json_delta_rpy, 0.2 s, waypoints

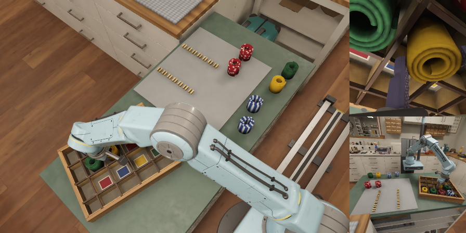R 657 209 73, 0 0 -100, 48 -88 0, 53. Base. Camera 259 210 910, 34 -29 -89, -75 -66 -7

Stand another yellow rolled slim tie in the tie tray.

{"arm": {"position": {"x": -0.2, "y": 0.7, "z": -2.5}, "rotation": {"roll": -0.1, "pitch": 0.0, "yaw": 0.0}, "grip": 0.65}, "base": {"forward": 0.0, "left": -0.1, "turn_left": 0.0}}
